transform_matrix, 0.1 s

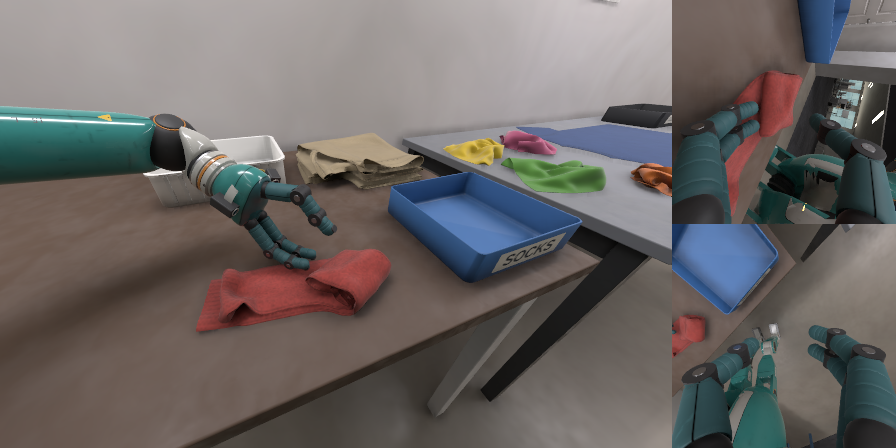R 415 -316 281, 0 1 -100, -20 -98 -1, 55, tips 0 -37 145, 12 35 147, -12 35 147. L 428 77 58, -20 -85 -48, -10 -47 88, 56, tips 0 37 146, 12 -36 147, -12 -36 147. Base. Head 8 35. Camera 195 12 257, 81 11 -57, 14 -99 0
right matrix: 0.980 -0.198 0.000 0.415 -0.198 -0.980 0.007 -0.316 -0.001 -0.007 -1.000 0.281; gripper: 0.055; thumb: 0.000 -0.037 0.145; index: 0.012 0.035 0.147; middle: -0.012 0.035 0.147
left matrix: 0.975 -0.101 -0.197 0.428 -0.222 -0.472 -0.853 0.077 -0.007 0.876 -0.483 0.058; gripper: 0.056; thumb: 0.000 0.037 0.146; index: 0.012 -0.036 0.147; middle: -0.012 -0.036 0.147
base: 0.000 0.000 0.000
head: 0.139 0.611

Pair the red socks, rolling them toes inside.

right thumb: 0.000 -0.037 0.146
left matrix: 0.973 -0.138 -0.185 0.427 -0.231 -0.588 -0.775 0.073 -0.002 0.797 -0.604 0.064; gripper: 0.063; thumb: 0.000 0.041 0.146; index: 0.012 -0.040 0.147; middle: -0.012 -0.040 0.147
